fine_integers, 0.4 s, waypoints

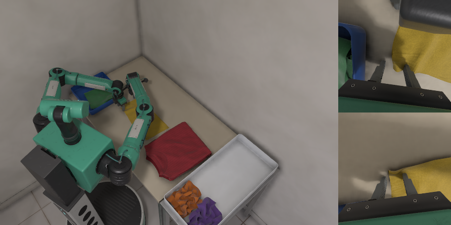R 685 150 13, -1 -3 -100, -30 -95 3, 40. L 564 196 14, 1 2 -100, -30 -95 -2, 46. Base. Camera -299 -758 1543, 52 33 -79, 54 -84 0
68509,15026,1290,30723,-4794,-48,4029,56445,19595,1444,-30865,4684,-41,4632,0,0,0

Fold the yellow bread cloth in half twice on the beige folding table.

68494,14970,574,30711,-4791,-61,4040,56492,19696,773,-31312,4890,106,4630,-2,-3,-2
